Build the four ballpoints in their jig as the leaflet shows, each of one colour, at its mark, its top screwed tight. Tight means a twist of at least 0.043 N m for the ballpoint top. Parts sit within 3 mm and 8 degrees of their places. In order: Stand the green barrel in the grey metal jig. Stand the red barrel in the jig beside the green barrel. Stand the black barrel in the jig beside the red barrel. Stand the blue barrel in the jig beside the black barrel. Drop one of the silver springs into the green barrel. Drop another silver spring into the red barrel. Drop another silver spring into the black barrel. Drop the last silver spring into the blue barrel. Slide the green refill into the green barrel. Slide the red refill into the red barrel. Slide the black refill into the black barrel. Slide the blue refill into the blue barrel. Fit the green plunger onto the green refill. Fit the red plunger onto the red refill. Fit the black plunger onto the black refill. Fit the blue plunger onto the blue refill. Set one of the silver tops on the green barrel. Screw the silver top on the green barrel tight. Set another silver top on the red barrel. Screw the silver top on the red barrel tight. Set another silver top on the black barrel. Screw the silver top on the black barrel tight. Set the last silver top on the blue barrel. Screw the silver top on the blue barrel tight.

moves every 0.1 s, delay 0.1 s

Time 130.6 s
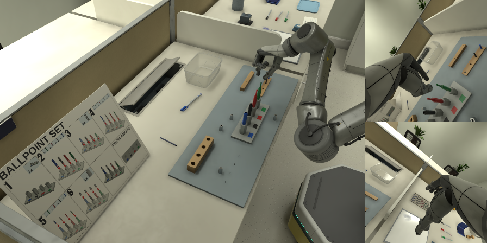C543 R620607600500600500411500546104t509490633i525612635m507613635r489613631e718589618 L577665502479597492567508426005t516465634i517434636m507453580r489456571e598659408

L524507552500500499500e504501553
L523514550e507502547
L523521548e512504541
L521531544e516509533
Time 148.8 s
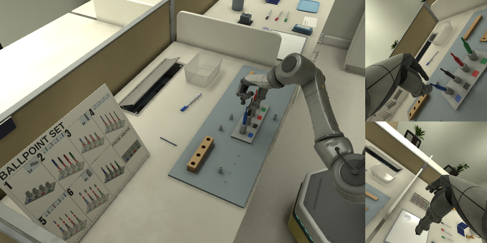C543 R620607600500600500411500546104t509490633i525612635m507613635r489613631e718589618 L558671464479598492568508427005t516465634i517434636m507453580r489456571e606650368

L509480504
L511486505
L508493504
hold
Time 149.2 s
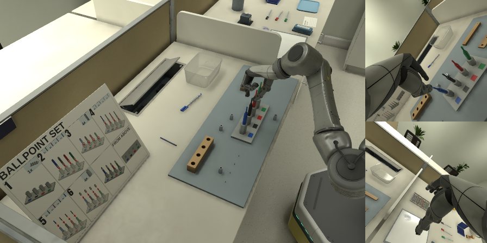C543 R620607600500600500411500546104t509490633i525612635m507613635r489613631e718589618 L561664466479597492568508427005t516465634i517434636m507453580r489456571e603647370

hold
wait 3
Lt499505502i500493502m499500505
Lt497518503i500480503m499498521
Lt495531501i503470501m498476544
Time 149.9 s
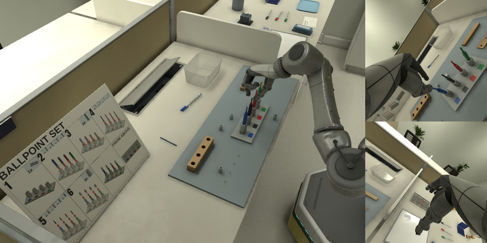C543 R620607600500600500411500546104t509490633i525612635m507613635r489613631e718589618 L561664467479597492568508427007t516466635i517432636m507453581r489456571e603647370

Lt495534498i506471499m500443547
Lt496527496i506476497m501446529
Li506485497m502468508
Lm501484500
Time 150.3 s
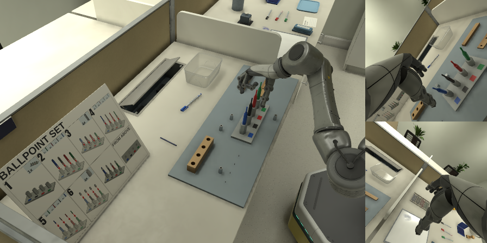C543 R620607600500600500411500546104t509490633i525612635m507613635r489613631e718589618 L561664466479598492568508427088t510503635i522395637m506404635r489456571e603647370

Li502497499
L501499499t500497501i501502501m500501500
L505499496500502500500t501493501i500506501m500509500
L510498493501504499500t502490501i500510501m500511500
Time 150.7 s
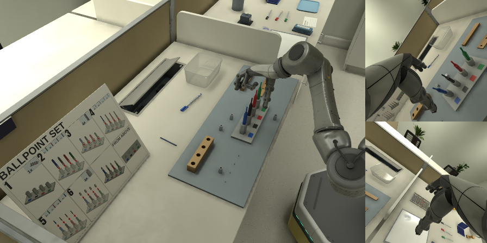C543 R620607600500600500411500546104t509490633i525612635m507613635r489613631e718589618 L561664466479597492568508427104t509509633i526388635m507390636r489456571e603647370

L518501494501507498500t502490500i500510500m500510500
L524504498502509497500t502491500i500509500m500510500
L528509503502511497500t502491500i500509500m500511500
L529512507502511497500t502490500i500509500m500511500
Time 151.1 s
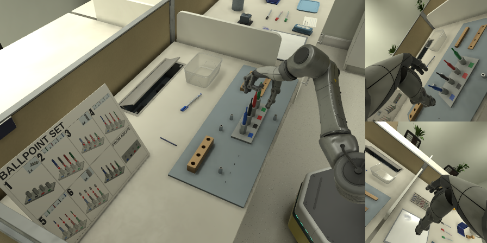C543 R620607600500600500411500546104t509490633i525612635m507613635r489613631e718589618 L568664465481598495561508421077t511496634i526402636m507404636r489456571e606646365

L529516511502512496500t502490500i500508499m500511500
L527517512502512496500t502490500i500509500m500510500
L525519513501512496500t502490500i500509500m500510500
L523519514501512496500t502491500i500510500
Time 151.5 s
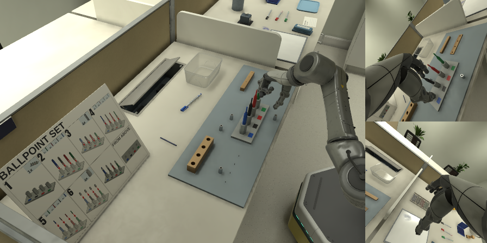C543 R620607600500600500411500546104t509490633i525612635m507613635r489613631e718589618 L579671469485599500547507412051t513483634i526413636m507419636r489456571e609650364

L521521515501512495500t502491500i500511500m500506500
L519523515502512495500t501492500i500506500m500505500
L516525516502512496500t500497500i500506500
L513527516501512496500i500502500
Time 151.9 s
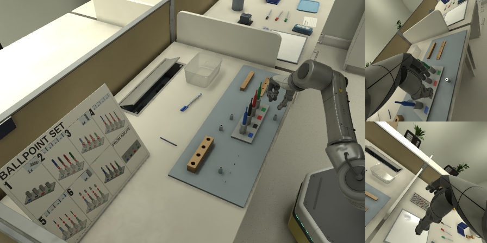C543 R620607600500600500411500546104t509490633i525612635m507613635r489613631e718589618 L588680476491600503532506405029t515472634i526426636m507428636r489456571e611653366

L507526514501511496500t500497499i500505499m500503499r500500499
L503524512501509497500t500499500i500501500m500500499r500500501
L501519508501507498500i500501500m500500499r500500501
L499513505500505498500t500500501m500499500
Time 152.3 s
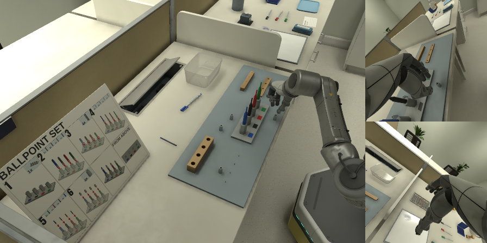C543 R620607600500600500411500546104t509490633i525612635m507613635r489613631e718589618 L592691482497600505517505402023t515470634i526430635m507431635r489456571e611656369

L500507502500503499500t500499500
hold
hold
hold
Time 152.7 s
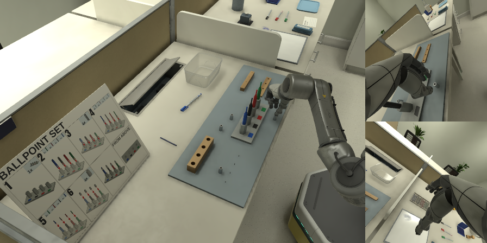C543 R620607600500600500411500546104t509490633i525612635m507613635r489613631e718589618 L592695484499600505512505401024t515469634i526430636m507430635r489456572e610656370

L505509500
L509519501
L507523500
L503520500t500499500i500502500m500501500
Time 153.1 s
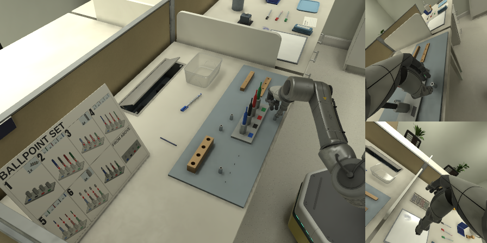C543 R620607600500600500411500546104t509490633i525612635m507613635r489613631e718589618 L593698484499600505512505401023t515469634i526430636m507430635r489456572e612659371

L501512499t501496500i500506500m500504500
hold
Lt501496500i500506499m500504500
Lt501496500i500506499m500504500
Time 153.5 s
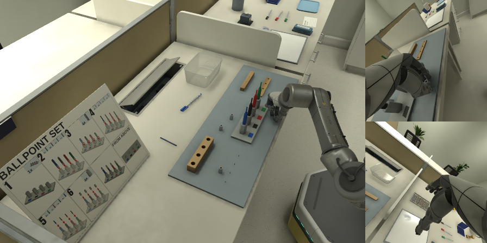C543 R620607600500600500411500546104t509490633i525612635m507613635r489613631e718589618 L594704484499600505512505401018t516467634i526434636m507432635r489456572e614661371

Li500505500m500504500
Lt501496500i500504500m500504500
Lt501496500i500504500m500504500
Lt500501500i499500500m500504500
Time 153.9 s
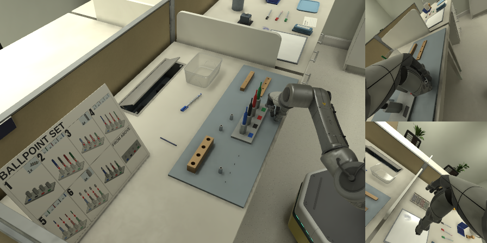C543 R620607600500600500411500546104t509490633i525612635m507613635r489613631e718589618 L594704484499600505512505401007t516462634i526440635m507438635r489456572e615661371

L500499500500499500500i500499500m500502500
Lt501495498i499503499m500501499r500500499
L501498499500499500500t501491498r500500497
L501492499500497500500t501494499
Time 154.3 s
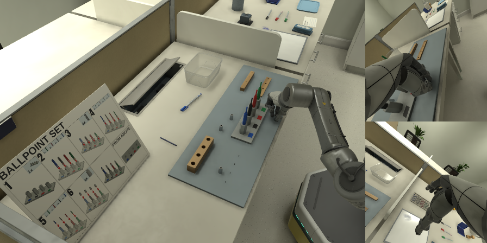C543 R620607600500600500411500546104t509490633i525612635m507613635r489613631e718589618 L594704484499600505513505401006t516463634i526441635m507440635r489456571e615662371

L501483499500493500500r500500497
L500471500500483500500t500495499m500503499r500500497
L498461502500471500500t500494499i499504499r500500497
L495453506500461500500t500493498r500500497
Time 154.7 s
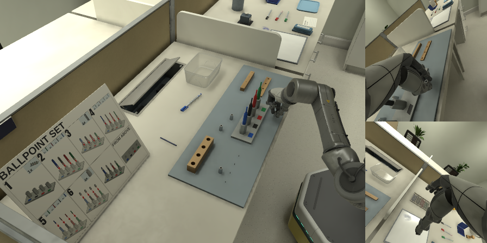C543 R620607600500600500411500546104t509490633i525612635m507613635r489613631e718589618 L594697484498600505525505403004t517461634i526441636m507439635r489456567e616663372

L491449509500456500500t500492497i499504498m500503498r500499497
L484448514500453500500t500492497m500504498r500499497
L479452518499454500500t500493497i499504498r500499497
L479464519499461501500t500493498r500499498
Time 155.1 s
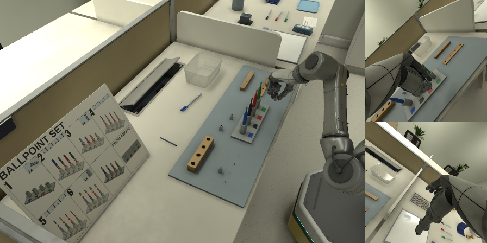C543 R620607600500600500411500546104t509490633i525612635m507613635r489613631e718589618 L589678487497600505574505434003t517460634i525442635m507439635r489455563e615672392

L481475520499469501500e459469546
L483484517499475501500t500493498r500499499e430429513
L483493510499479501500t500492498e433421501
L486502504499483500500e459444503
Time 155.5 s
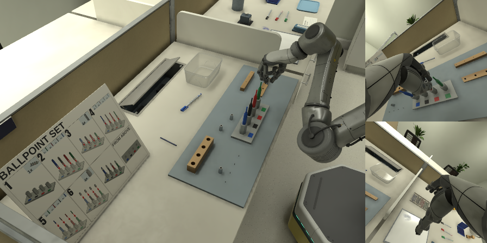C543 R620607601500600500411500546104t509490633i525612635m507613635r489613631e718589618 L581667496495600502597506475003t517460634i525442635m507440635r489454561e598660411

L493502503500491499500t500492498e483473504
Lt500493498e494490502
Lt500493498
Lt500493498
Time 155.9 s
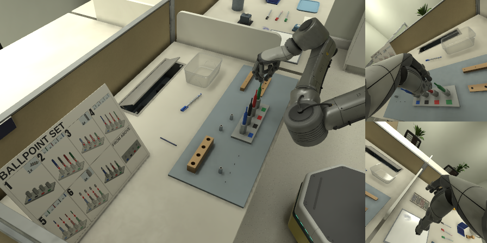C543 R620607600500600500411500546104t509490633i525612635m507613635r489613631e718589618 L577667498495600501599505490003t517460634i525442635m507439635r489454561e587646412

Lt500492498
Lt500492498
L500500498t500492498
Lt500495498i500503499m500503499
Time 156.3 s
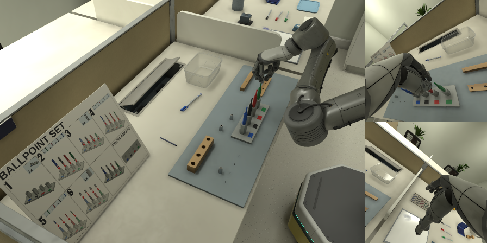C543 R620607600500600500411500546104t509490633i525612635m507613635r489613631e718589618 L577667498495600501599505490003t517460634i525442635m507439635r489454561e587646412

Lt500495498m500502499r500500501
Lt500495498
Lt500495499i499502500r500501502
Lt500495499
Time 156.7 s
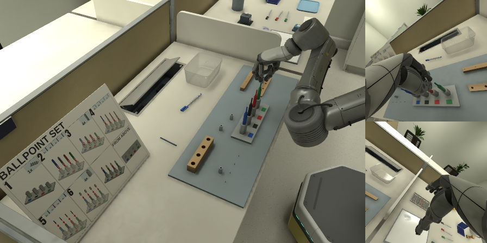C543 R620607600500600500411500546104t509490633i525612635m507613635r489613631e718589618 L577667497495600501599505490004t517460634i526442635m507439635r489454561e587646412

L501501503e497494503
L501503509e494489508
L501507509e495491507
L501511504e499498502
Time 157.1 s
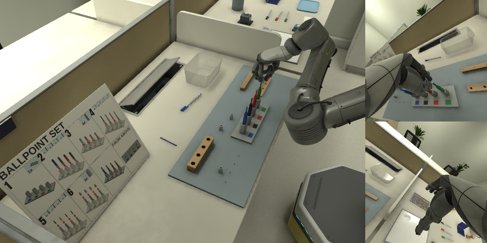C543 R620607600500600500411500546104t509490633i525612635m507613635r489613631e718589618 L577668499495600501599505490004t517460634i526441636m507439635r489455563e586644413

L501513500
L500513498
L500511498
L501509499
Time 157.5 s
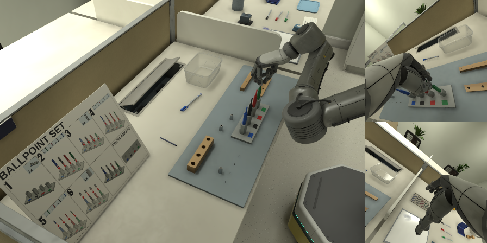C543 R620607600500600500411500546104t509490633i525612635m507613635r489613631e718589618 L578673501495600501599505490004t517460634i526441636m507439635r489455563e587644413

L501507499
L501506499
hold
hold
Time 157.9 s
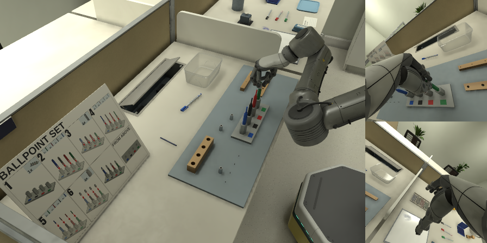C543 R620607600500600500411500546104t509490633i525612635m507613635r489613631e718589618 L578677501495600501599505490004t517460634i526441636m507439635r489455563e588646412

hold
L500500498500524500500
L500500498500549500500t500493498i499505498m499504499e491468446
L500500495500561500500t500493498
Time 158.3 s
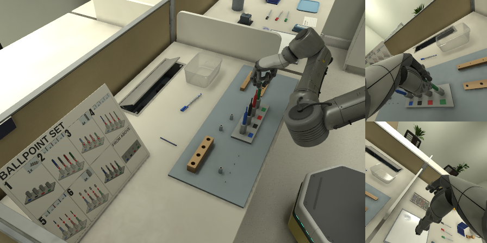C543 R620607600500600500411500546104t509490633i525612635m507613635r489613631e718589618 L578677501495600501599505487004t517460634i526441636m507439635r489455563e587644409

L500500495501562499500t500492498r500499499
L500500496501563499500t500490497m500504498r500499498e493447458
L500500497502562498500t500490497
L499500498502554498500t500491497i499505498
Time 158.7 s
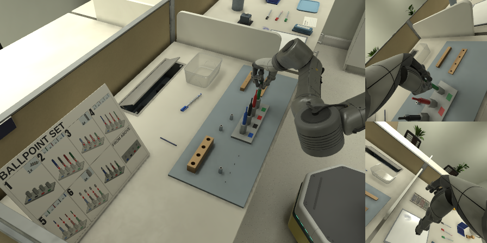C543 R620607600500600500411500546104t509490633i525612635m507613635r489613631e718589618 L578677500497600502546504411002t517460634i526442635m506440635r489454562e584626388

L498500498502546498500t500491497m500505498
L498500498501542499500t500491497e488460521
L498499499499543500500t500491497
L500499500496546501500t500492497
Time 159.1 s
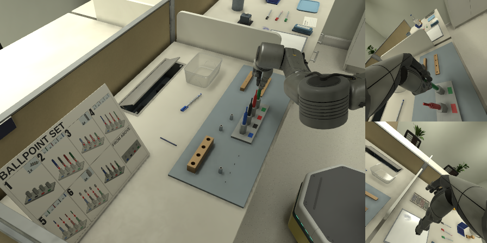C543 R620607600500600500411500546104t509490633i525612635m507613635r489613631e718589618 L577677500500600504479504402002t517459634i526443635m506440635r489454561e579604389

L502499501495550502500t500492497
L503499501495555503500t500492497
L503499500495558505500t500491497e494506556
L503499499496559506500t500491498
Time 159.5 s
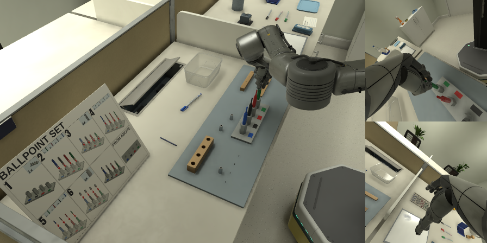C543 R620607600500600500411500546104t509490633i525612635m507613635r489613631e718589618 L577677500498600500421498438002t517460634i526443635m506440635r489454561e575604405

L502499499497559507500t500491498e499497552
L502499498499559507500t500490497
L501500498500559506500t500490497
L500500497500559504500t500490497e503498532
